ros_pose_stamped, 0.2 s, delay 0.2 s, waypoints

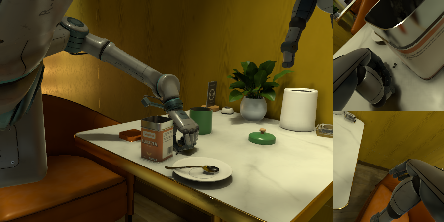R 513 -250 1047, 0 0 -100, 99 -15 0, 93, tips 15 -10 122, 21 103 119, 4 105 123, -13 105 119, -28 102 98. L 526 197 745, -5 1 -100, -24 97 3, 0, tips 17 -41 104, 20 -52 103, 6 -36 86, -8 -31 78, -18 -32 70. Camera 107 -544 1058, 44 88 -21, 90 -44 2
right_pose: {position: {x: 0.5134, y: -0.2495, z: 1.0473}, orientation: {x: 0.759, y: 0.652, z: 0.001, w: 0.001}}
right_gripper: {position: 0.0931}
right_thumb: {thumb_x: 0.0149, thumb_y: -0.0097, thumb_z: 0.1220}
right_index: {index_x: 0.0212, index_y: 0.1034, index_z: 0.1191}
right_middle: {middle_x: 0.0040, middle_y: 0.1049, middle_z: 0.1229}
right_ring: {ring_x: -0.0125, ring_y: 0.1054, ring_z: 0.1195}
right_little: {little_x: -0.0283, little_y: 0.1015, little_z: 0.0984}
left_pose: {position: {x: 0.5256, y: 0.1973, z: 0.7448}, orientation: {x: 0.121, y: -0.992, z: -0.010, w: 0.024}}
left_gripper: {position: 0.0000}
left_thumb: {thumb_x: 0.0173, thumb_y: -0.0412, thumb_z: 0.1036}
left_index: {index_x: 0.0197, index_y: -0.0524, index_z: 0.1026}
left_middle: {middle_x: 0.0058, middle_y: -0.0359, middle_z: 0.0862}
left_ring: {ring_x: -0.0082, ring_y: -0.0315, ring_z: 0.0782}
left_little: {little_x: -0.0183, little_y: -0.0322, little_z: 0.0704}

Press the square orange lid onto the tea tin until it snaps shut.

right_pose: {position: {x: 0.5143, y: -0.2499, z: 1.0471}, orientation: {x: 0.759, y: 0.652, z: 0.000, w: 0.000}}
right_thumb: {thumb_x: 0.0148, thumb_y: -0.0097, thumb_z: 0.1220}
left_pose: {position: {x: 0.5256, y: 0.1976, z: 0.7508}, orientation: {x: 0.125, y: -0.992, z: -0.010, w: 0.023}}
left_gripper: {position: 0.0006}
left_thumb: {thumb_x: 0.0174, thumb_y: -0.0398, thumb_z: 0.1036}
left_index: {index_x: 0.0199, index_y: -0.0517, index_z: 0.1016}
left_middle: {middle_x: 0.0058, middle_y: -0.0359, middle_z: 0.0852}
left_ring: {ring_x: -0.0082, ring_y: -0.0305, ring_z: 0.0762}
left_little: {little_x: -0.0173, little_y: -0.0322, little_z: 0.0694}
